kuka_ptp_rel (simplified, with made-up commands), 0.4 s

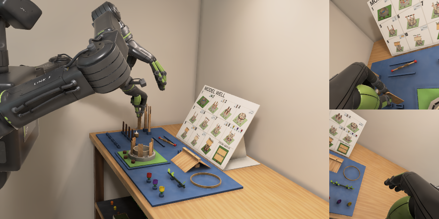R joints 116 15 -73 100 -98 106 -99, 426 9 392, 0 0 -100, 100 0 0, 96, tips 15 -12 123, 21 106 124, 4 106 125, -13 107 122, -28 104 102. L joints 103 78 -101 114 54 -85 83, 461 446 174, 2 3 -100, -69 -72 -4, 0, tips 15 -41 125, 17 -54 126, 6 -44 66, -10 -42 59, -21 -41 54. Torso joints 410. Base. Camera 329 -1023 601, 16 95 -26, 99 -15 4

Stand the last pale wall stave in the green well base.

L: PTP_REL {A1 -1.64, A2 -8.36, A3 0.77, A4 -1.62, A5 0.43, A6 -11.79, A7 16.60}
L: GRIP(0.5)
